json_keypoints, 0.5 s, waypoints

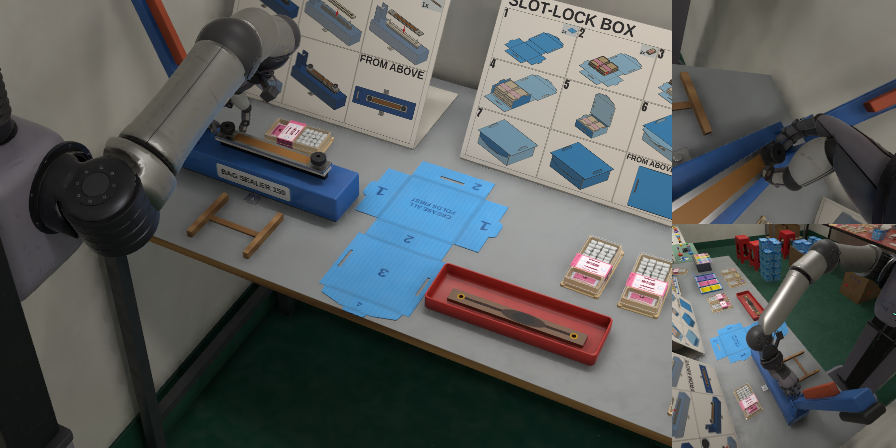R 543 9 97, 0 0 -100, -36 93 0, 35, tips 12 15 104, 20 63 105, 5 62 105, -8 34 55. Camera -685 -938 1239, 64 39 -67, 49 -87 -3
{"arm": {"points": [543.2, 9.1, 216.7, 553.2, -16.5, 96.8, 533.5, 34.5, 96.7], "thumb": [11.9, 15.5, 104.0], "index": [19.5, 63.0, 105.2], "middle": [5.4, 62.5, 105.0], "ring": [-8.4, 33.9, 55.1]}}

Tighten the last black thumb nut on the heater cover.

{"arm": {"points": [542.9, 11.2, 214.8, 564.3, -5.4, 94.8, 521.0, 27.6, 94.9], "thumb": [12.0, 15.3, 104.0], "index": [19.5, 63.1, 105.2], "middle": [5.5, 62.6, 105.0], "ring": [-8.3, 33.9, 55.2]}}
